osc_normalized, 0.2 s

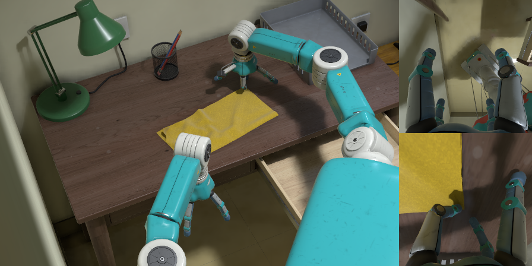R 503 -663 777, 2 -15 -99, 20 -97 15, 24, tips 0 -18 123, 92 0 112, 0 19 123, -96 0 108. L 415 -55 904, 0 0 -100, 0 -100 0, 126, tips 0 73 123, 73 0 123, 0 -73 123, -73 0 123. Camera -19 838 2197, 29 -63 -72, -93 -37 -6

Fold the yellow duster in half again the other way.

[0.002, 0.003, 0.059, 0.000, 0.000, 0.000, 0.62, 0.000, 0.000, 0.000, 0.000, 0.000, 0.000, 0.000, 0.000, 0.000, 0.000, 0.000, 0.000, 0.000, 0.000, 0.000, 0.000, 0.000, 0.000, -1.00, 0.000, 0.000, 0.000, 0.000, 0.000, 0.000, 0.000, 0.000, 0.000, 0.000, 0.000, 0.000]
